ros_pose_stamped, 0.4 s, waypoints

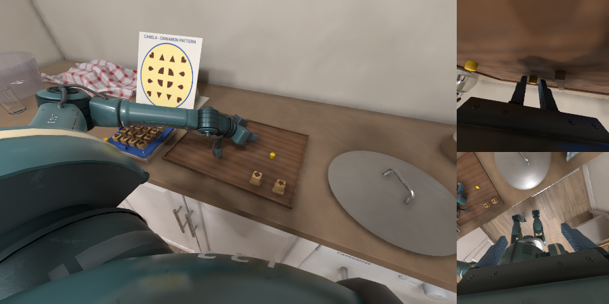R 323 -140 1361, 0 0 -100, 0 -100 0, 110. L 545 284 940, 76 -24 -61, 30 95 0, 25. Base. Head 37 44. Camera 95 49 1346, 57 43 -70, 60 -80 0
right_pose: {position: {x: 0.3233, y: -0.1396, z: 1.3612}, orientation: {x: -1.000, y: 0.000, z: 0.000, w: 0.000}}
right_gripper: {position: 0.1100}
left_pose: {position: {x: 0.5447, y: 0.2842, z: 0.9403}, orientation: {x: 0.137, y: 0.885, z: -0.068, w: 0.439}}
left_gripper: {position: 0.0247}
base: {forward: 0.0000, left: 0.0000, turn_left: 0.000}
head: {pan: 0.641, tilt: 0.773}

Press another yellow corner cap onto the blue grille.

right_pose: {position: {x: 0.3233, y: -0.1397, z: 1.3611}, orientation: {x: -1.000, y: 0.000, z: 0.000, w: 0.000}}
left_pose: {position: {x: 0.5470, y: 0.2853, z: 0.9650}, orientation: {x: 0.130, y: 0.920, z: -0.051, w: 0.366}}
left_gripper: {position: 0.0287}
